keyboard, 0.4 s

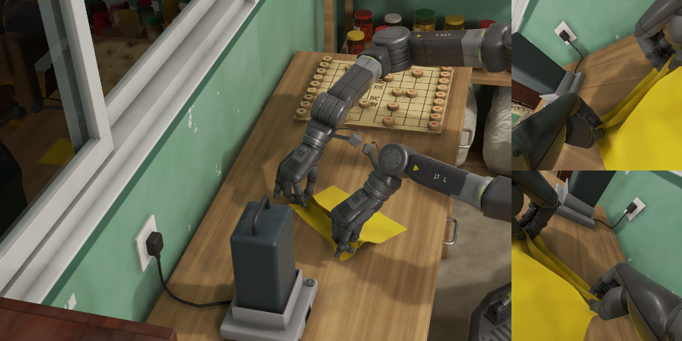R 32 1131 1488, -2 100 -2, -77 -3 -64, 0, tips 15 34 124, 24 49 125, 3 50 126, -12 47 122, -28 88 110. L 122 1131 1331, -4 100 -1, 94 4 34, 0, tips 14 -36 125, 18 -50 125, 4 -47 125, -12 -47 122, -28 -88 110. Camera 1153, -4 57 82, 100 7 0

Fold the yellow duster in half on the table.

R> a1 i1 L> a1 l1
